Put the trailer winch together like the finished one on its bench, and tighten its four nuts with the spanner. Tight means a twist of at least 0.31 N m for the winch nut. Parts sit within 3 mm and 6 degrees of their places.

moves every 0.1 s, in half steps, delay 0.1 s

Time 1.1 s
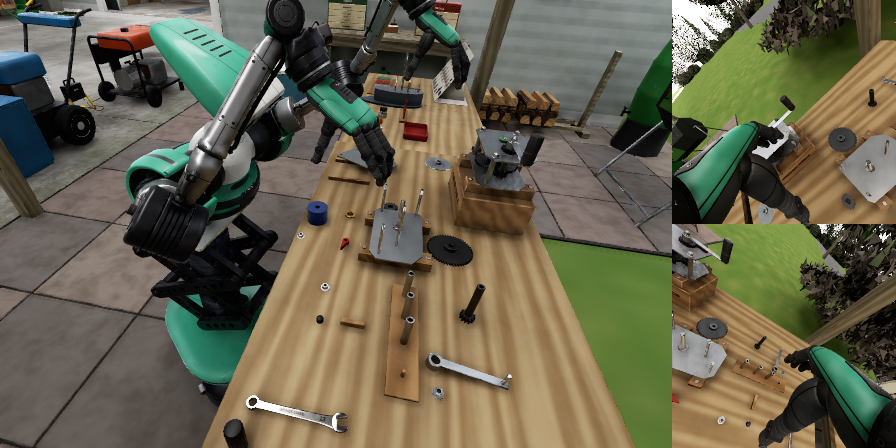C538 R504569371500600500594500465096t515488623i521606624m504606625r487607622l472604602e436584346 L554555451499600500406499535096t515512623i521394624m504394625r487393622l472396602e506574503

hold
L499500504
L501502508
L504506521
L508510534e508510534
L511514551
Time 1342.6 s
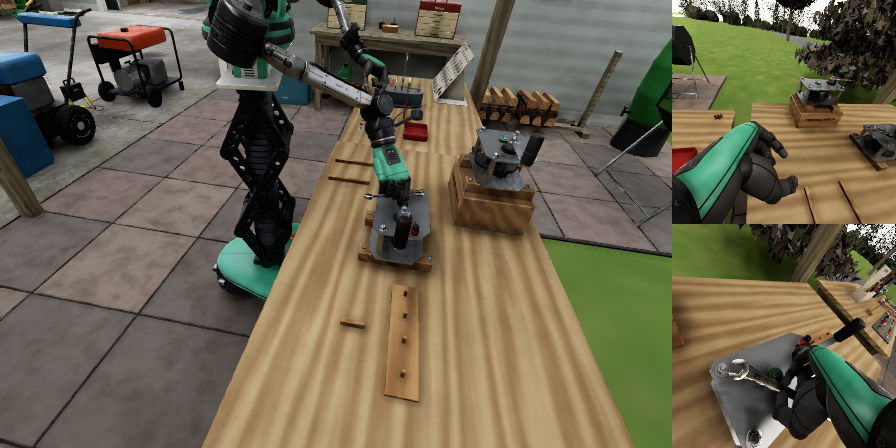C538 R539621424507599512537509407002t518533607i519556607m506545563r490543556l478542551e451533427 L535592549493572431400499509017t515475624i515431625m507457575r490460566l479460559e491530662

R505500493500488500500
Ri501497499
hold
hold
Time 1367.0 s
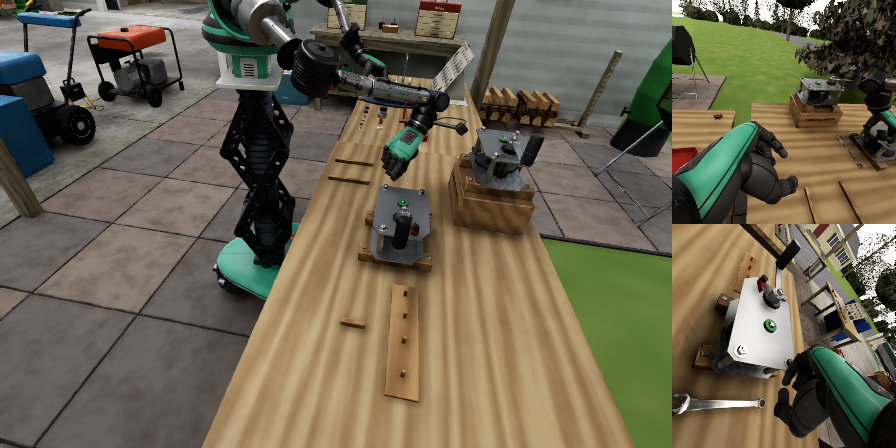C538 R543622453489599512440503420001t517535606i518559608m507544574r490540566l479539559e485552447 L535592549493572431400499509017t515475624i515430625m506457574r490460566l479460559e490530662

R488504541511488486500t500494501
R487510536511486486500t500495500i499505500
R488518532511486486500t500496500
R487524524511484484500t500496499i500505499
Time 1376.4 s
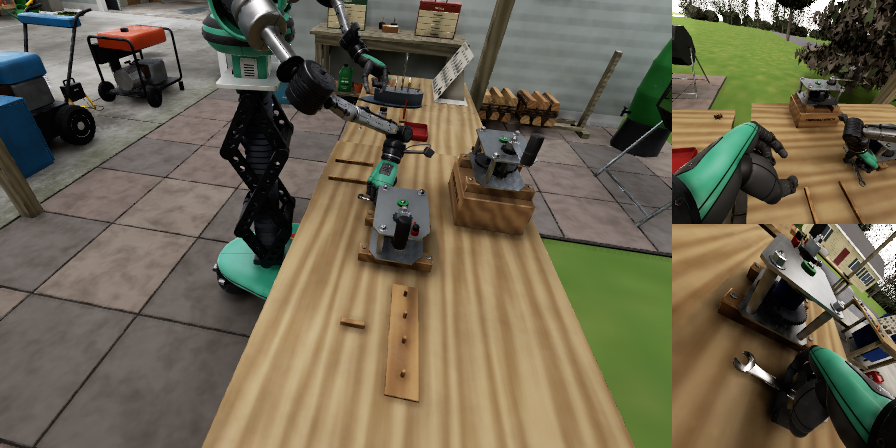C538 R540653461500600500457500410006t518532606i518562608m507544574r490540566l478539560e483564454 L535592549493572431400499509017t515475624i515430625m506457574r490460566l479460559e491530662

Rt500502500i501495500
Rt500502500i500495500
Rt500499499i500499499l501500499
R500502500t500502498i500498498m500500498r500500498l501501498
Rm500500497r500500497l501500497
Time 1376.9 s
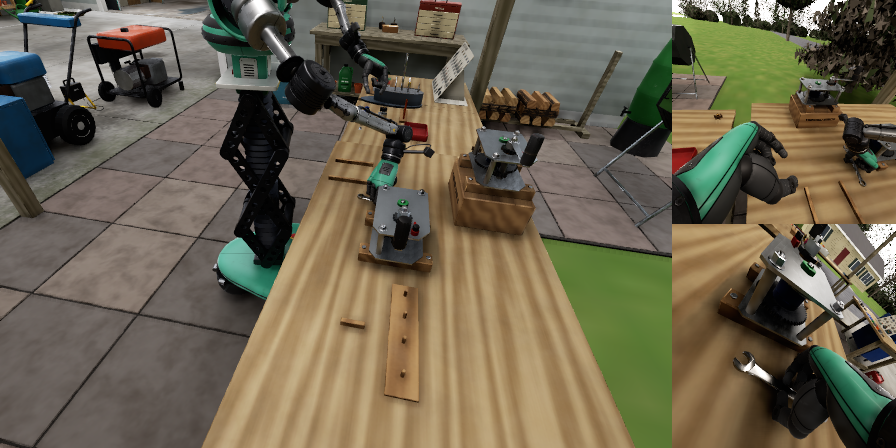C538 R540653461500600500457500410003t518533606i518558608m507544574r490540566l479539559e483564454 L535592549493572431400499509017t515475624i515430625m506457574r490460566l479460559e491530662

Rt500504499i500497499m500500497r500500497
R500502500m500500497r500500497l500500497
Rt500502499m500500497r500500497
Ri501496499m500500497l500501498
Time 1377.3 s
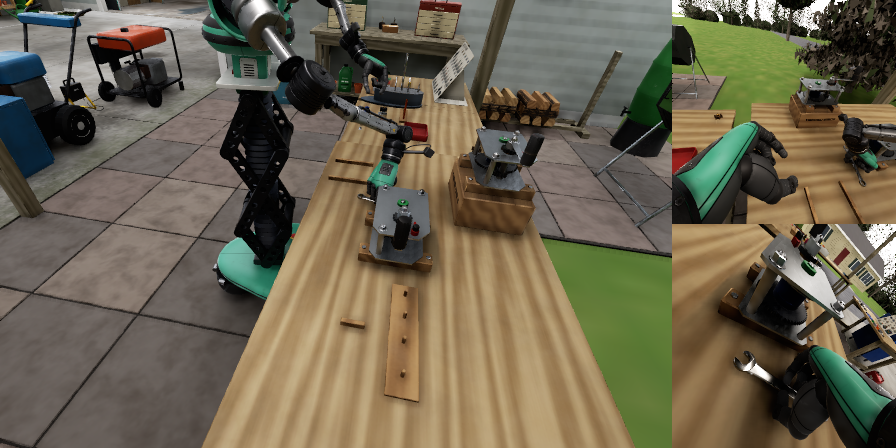C538 R540653461500600500457500410002t518534606i518558607m507544570r490540562l479539556e483564454 L535592549493572431400499509017t515475624i515430625m506457574r490460566l479460559e491530662

R500502500
Rm500500497r500501498l500501498
hold
hold
R500500500
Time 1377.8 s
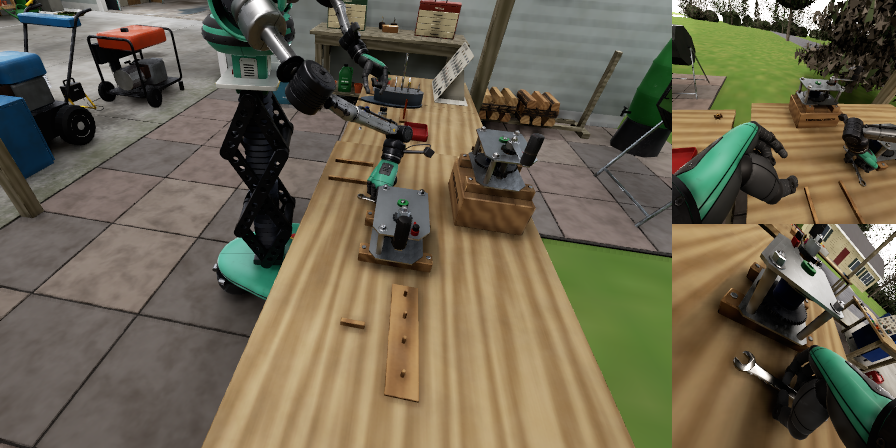C538 R540653461500600500457500410002t518534606i519558608m507544565r490541559l479540553e483565454 L535592549493572431400499509017t515475624i515430625m506457574r490460566l479460559e491530662

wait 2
R500496500
R500488500
R500482500
R500480500t501504498i501495497r500501499l500501499
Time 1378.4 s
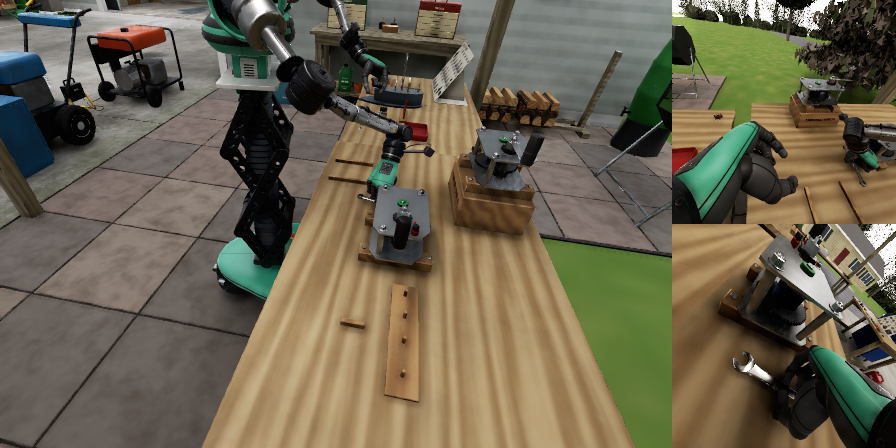C538 R540652461500600500457500410002t518534606i519557608m507544565r490541559l479540553e483564453 L535592549493572431400499509017t515475624i515430625m506457574r490460566l479460559e491530662

R500478498m500501498
R500478500
R500480500t500505498r499501498l500500499
R498482502
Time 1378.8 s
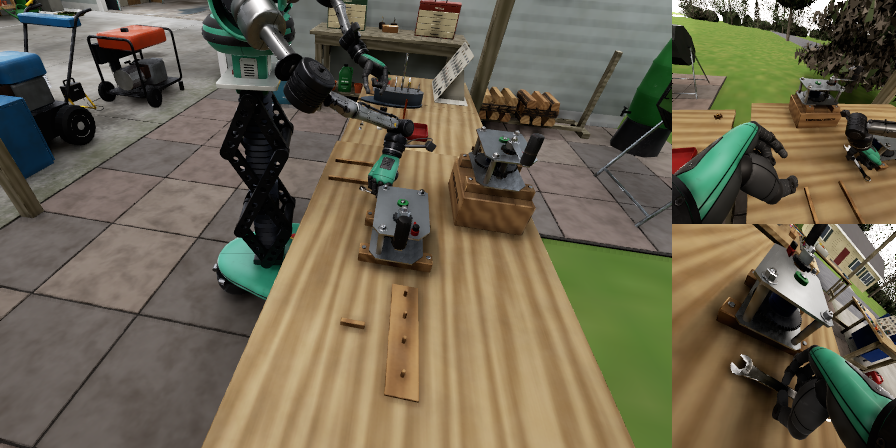C538 R540647461500600500457500410001t518534606i519556607m507545564r490542558l478541552e483563452 L535592549493572431400499509017t515475624i515430625m506457574r490460566l479460559e491530662

R496486501500498500500
R489492502500496498500
R481496505500490498500
R471496505499486496500
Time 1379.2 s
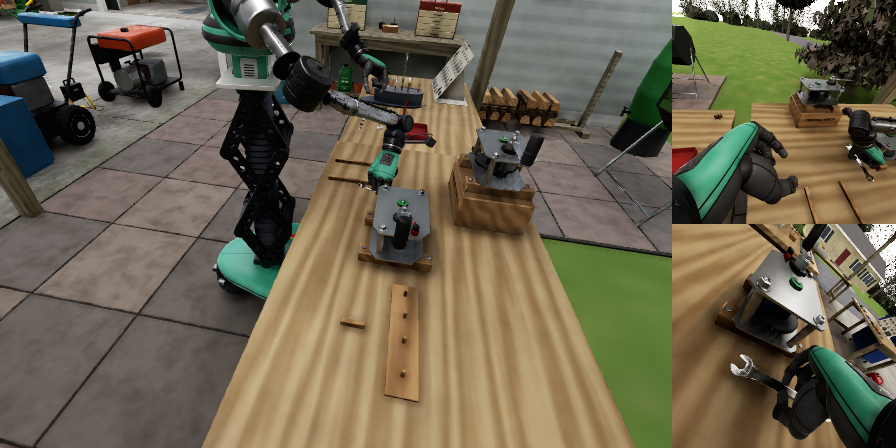C538 R539645461501600500458500409001t518534607i519556607m507545564r489542556l478541551e482561450 L535592549493572431400499509017t515475624i515430625m506457574r490460566l479460559e491530662

R460494507499480496500t501505497i500497499m500500499
R452492507499476494500
R450492507499474494500
R450494507497474493500
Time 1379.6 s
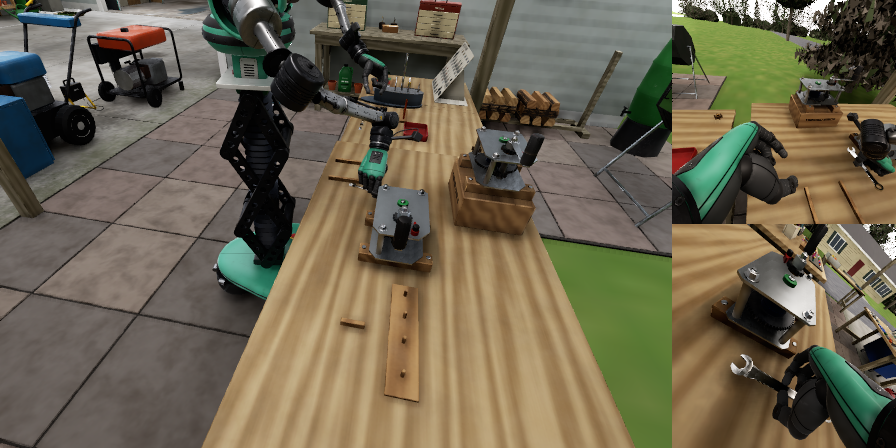C538 R532644463504600500471501404001t518534607i519556607m507545563r489542556l478541551e475559444 L535592549493572431400499509017t515475624i515430625m506457574r490460566l479460559e491530662

R453496503499472496500
R458494498499472496500
R463496491501470496500
R468496484500470498500
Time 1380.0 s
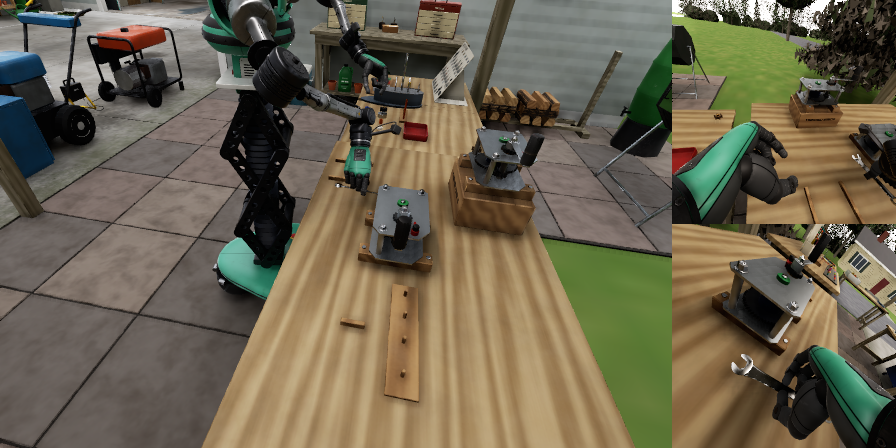C538 R521642463508600500492500400001t518534607i519556607m507545563r489542556l478541551e466553436 L535592549493572431400499509017t515475624i515430625m506457574r490460566l479460559e491530662

R471498478500472500500
R474498477500472498500
R476500477500472498500
R476500477500470500500
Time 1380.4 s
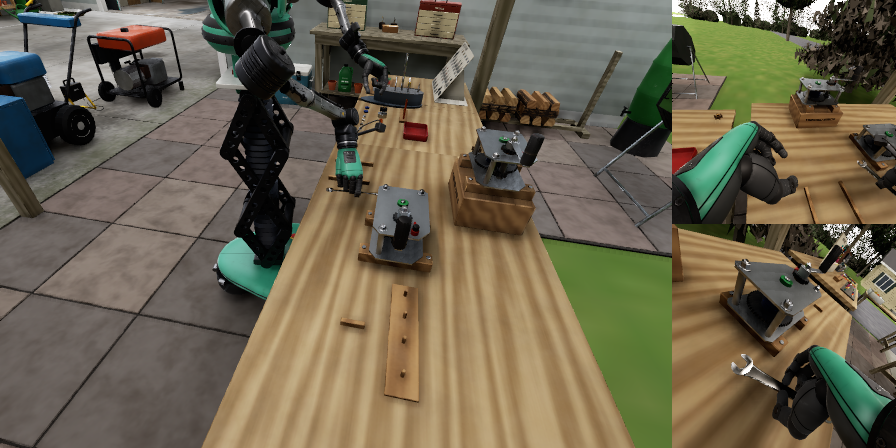C538 R516642459510600502513501401001t518534607i519556607m507545563r489542556l478541551e458547432 L535592549493572431400499509017t515475624i515430625m506457574r490460566l479460559e491530662

R478498476500472498500
R476498473500472498500
R477500469500474498500
R480500464500476500500t501506497i500497500
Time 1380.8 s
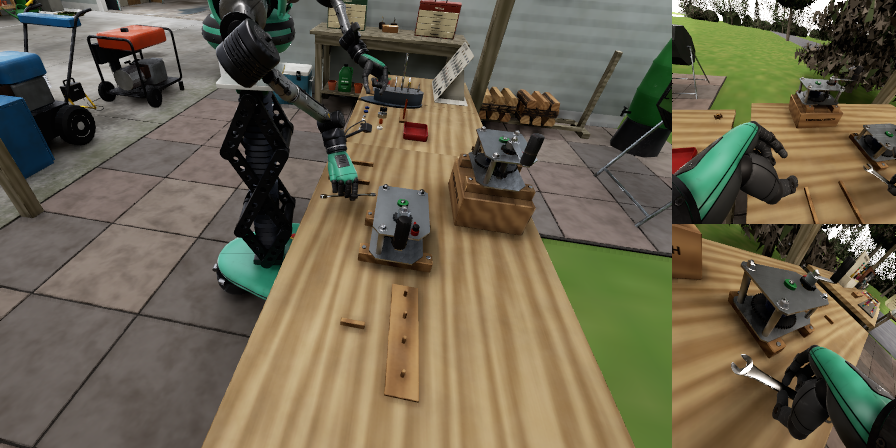C538 R511642454509599504533500406001t518534607i519556607m507545563r489542556l478541551e452540428 L535592549493572431400499509017t515475624i515430625m506457574r490460566l479460559e491530662

R482498456500478500500
R482498452500480500500
R483498446500482500500
R486498445500484500500
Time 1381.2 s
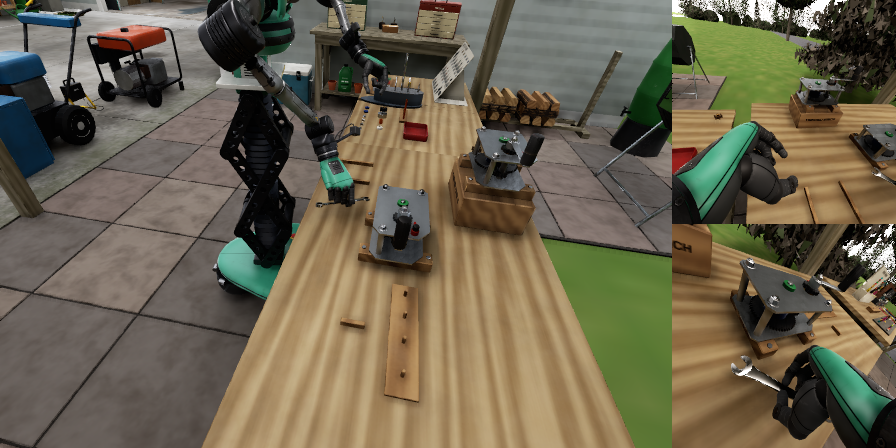C538 R508642446509599505546500411001t518534607i519556608m507545563r489542556l478541551e447534427 L535592549493572431400499509017t515475624i515430625m506457574r490460566l479460559e491530662

R486498443500484498500
R485498446500484498500
R486500453500488500500
R489498461500490500500
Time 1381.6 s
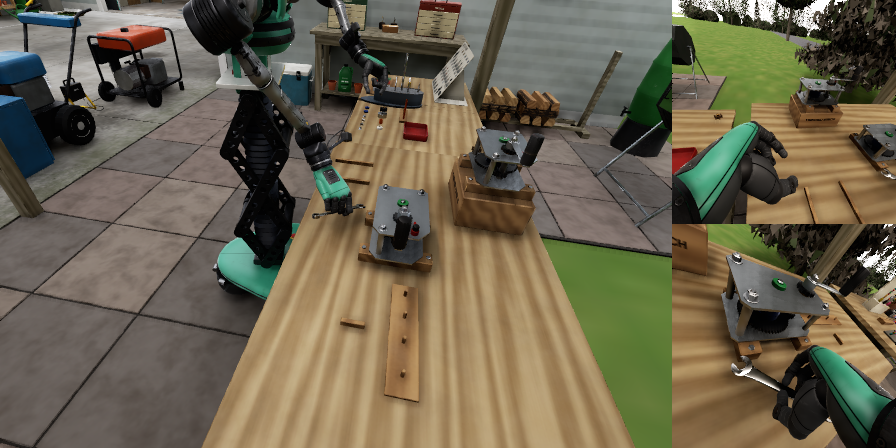C538 R504642433509599506557500418002t518534607i518556608m507545563r489542556l478541551e442526426 L535592549493572431400499509017t515475624i515430625m506457574r490460566l479460559e491530662

R495498475500492500500
R497498485
hold
hold
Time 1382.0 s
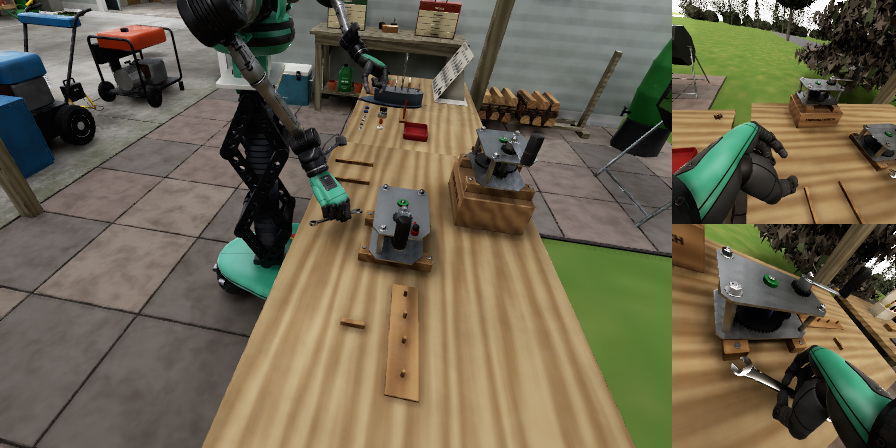C538 R503642429508599507561501421002t518534607i518556608m507545563r489542556l478541551e441524426 L535592549493572431400499509017t515475624i515430625m506457574r490460566l479460559e491530662

hold
B500499500
R500500500 B499494500
B497488500
B496481500
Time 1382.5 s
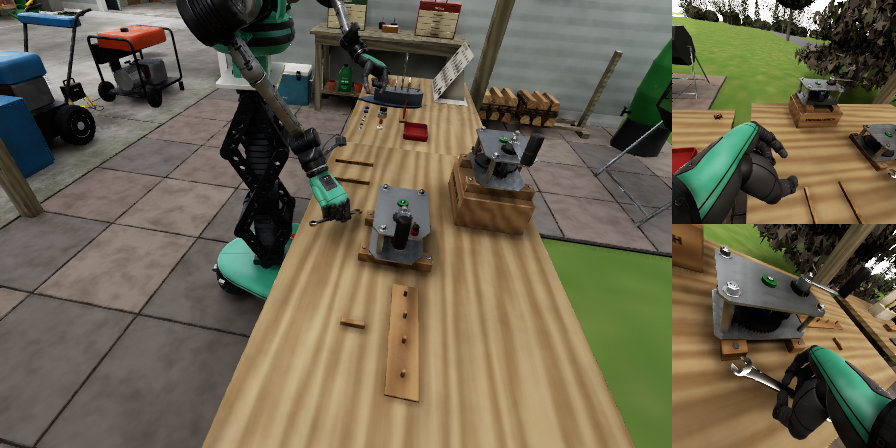C538 R503642428508599506561500420002t518534607i518556608m507545563r489542556l478541551e441524426 L535592549493572431400499509017t515475624i515430625m506457574r490460566l479460559e490530661

B495475500
B494469500
B493465500
B492460500
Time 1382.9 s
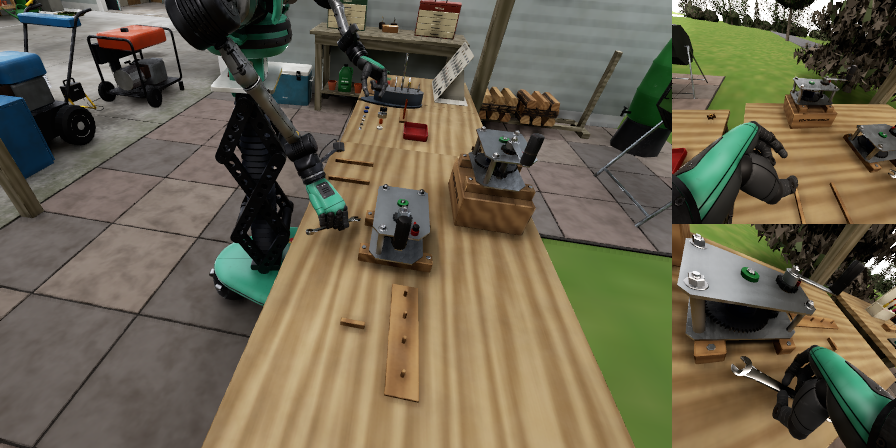C538 R501642416508599507561500420002t518534607i518556608m507545563r489542556l478541551e438524412 L532592537493572431400499509017t515475624i515430625m506457574r490460566l479460559e488530648

B491457500
B490454500
B490452500
B490450500
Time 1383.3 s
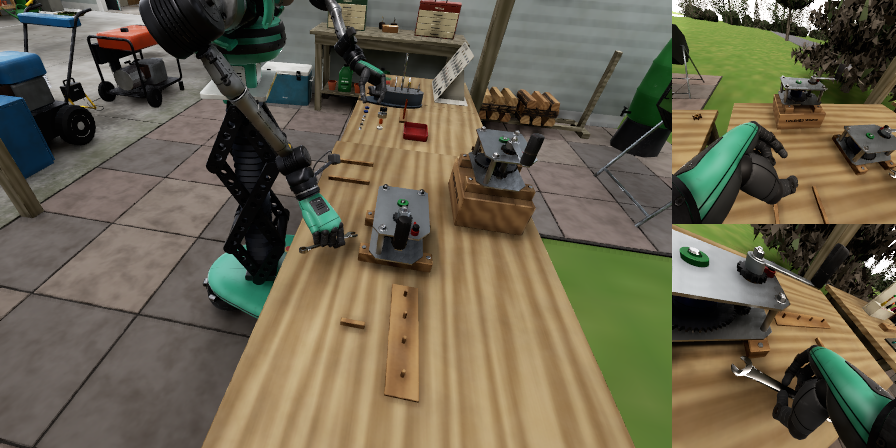C538 R498642401508599507561500420002t518534607i518556608m507545563r489542556l478541551e436524399 L529592522493572431400499509017t515475624i515430625m506457574r490460566l479460559e485530634

B490450500
B490451500
B490453500
B491456500
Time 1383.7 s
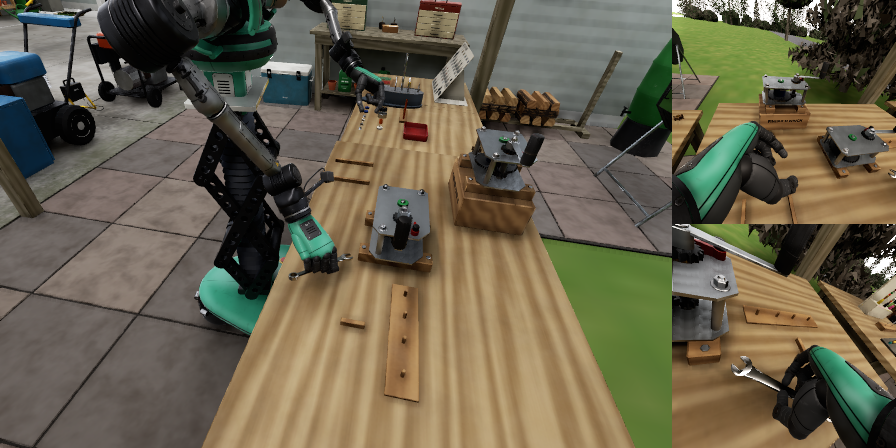C538 R494643378508599507561500420002t518534607i518556608m507545563r489542556l478541551e431524373 L525592498493572431400499509017t515475624i515430625m506457574r490460566l479460559e481530609

B492460500
B493464500
B493469500
B494475500
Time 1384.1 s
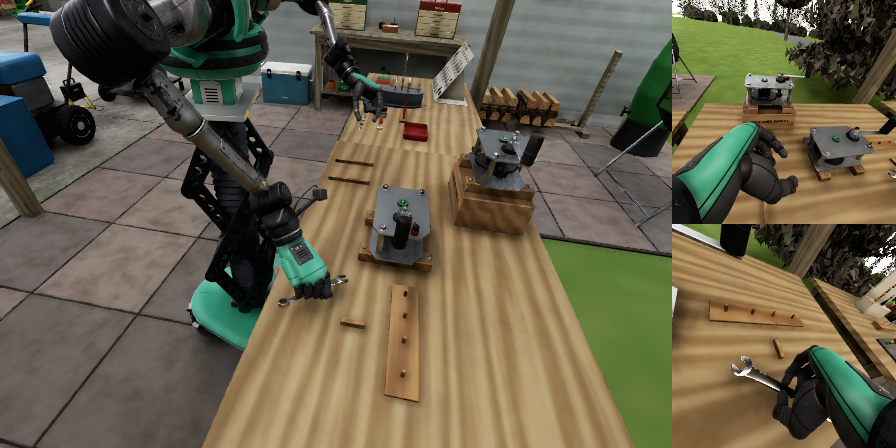C538 R491643363508599507561500420002t518534607i518556608m507545563r489542556l478541551e429524361 L522592484493572431400500509017t515475624i515430625m506457574r490460566l479460559e478530597

B496481500
B498487500
B499493500
hold
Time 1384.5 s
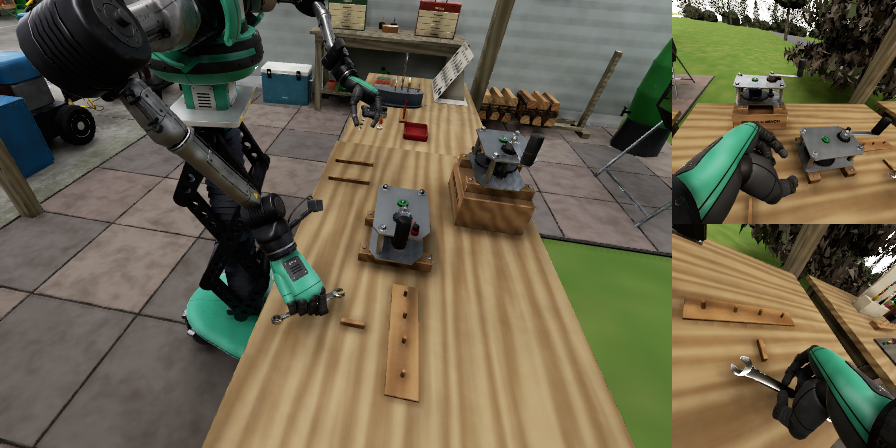C538 R489643354508599507561501420002t518534607i518556608m507545563r489542556l478541551e427524353 L521592475493572431400500509017t515475624i515430625m506457574r490460566l479460559e477530588

hold
hold
hold
hold
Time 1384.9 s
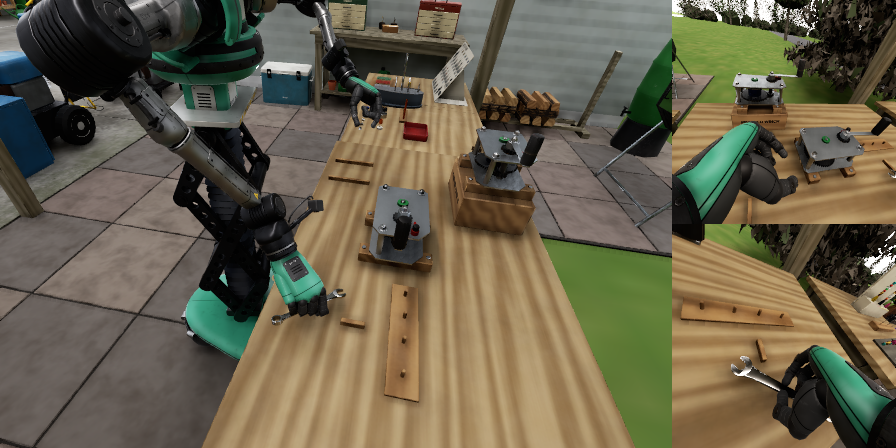C538 R489642354508599507561500420002t518534607i518556608m507545563r489542556l478541551e427524352 L521592475493572431400499509017t515475624i515430625m506457574r490460566l479460559e477530588

hold
hold
hold
R500498498500502500500
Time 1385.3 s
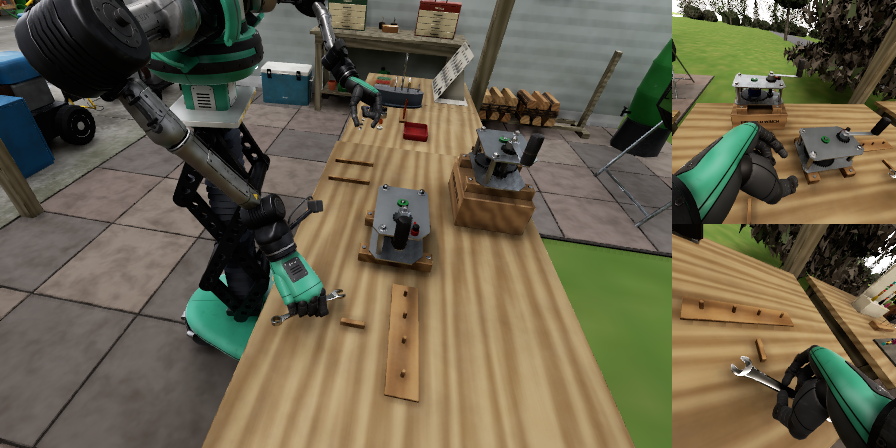C538 R489643354508599507561500420002t518534607i518556608m507545563r489542556l478541551e427524352 L521592475493572431400499509017t515475624i515430625m506457574r490460566l479460559e477530588

R500500490500506500500
R500500480500510500500
R499500471502514500500
R501498464502520500500
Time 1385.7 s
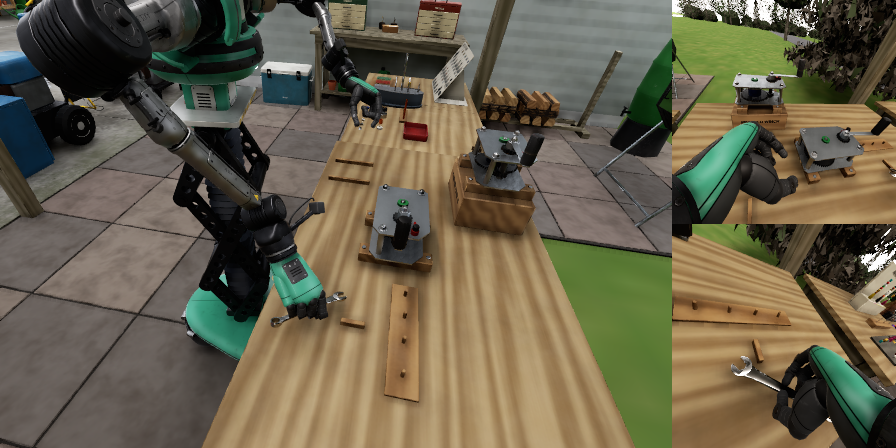C538 R489643352508599506557500418002t518534607i518556608m507545563r489542556l478541551e427524352 L521592475493572431400499509017t515475624i515430625m506457574r490460566l479460559e477530588

R500498453502524500500
R501498449502528500500
R500498447500528502500
R500498447500528502500
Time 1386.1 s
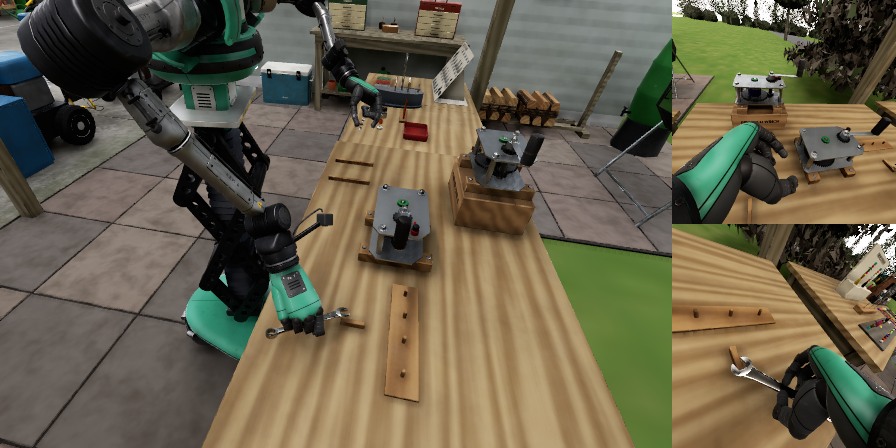C538 R489643343509599507544502410002t518534607i518556608m507545563r489542556l478541551e427525352 L521592475493572431400499509017t515475624i515430625m506457574r490460566l479460559e477530588

R500498447502528500500
R500500447502530500500
R500502447502530500500
R498504445502528502500
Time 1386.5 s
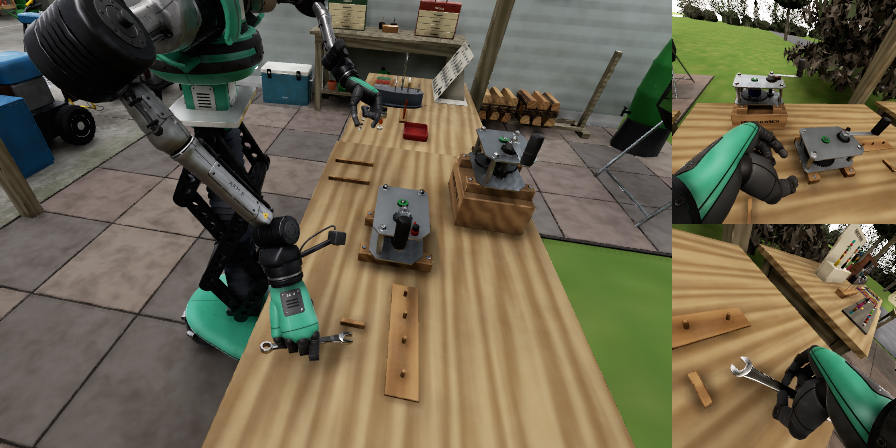C538 R489643331510599506521503402002t518534607i518556608m507545563r489542556l478541551e429526352 L521592475493572431400499509017t515475624i515430625m506457574r490460566l479460559e477530588

R498506445502526502500
R498508445502526502500
R498510445502526500500
R500512445502524500500
